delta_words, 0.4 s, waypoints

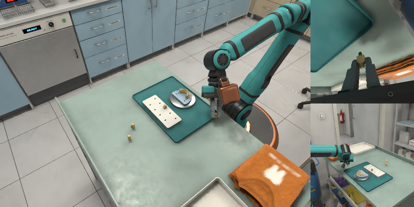R 249 672 573, 2 78 -62, 100 0 3, 13. Camera 732, -1 72 69, 100 1 0

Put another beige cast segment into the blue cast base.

R left 53 up 43 away 54 cw 20 tipright 1 close 13
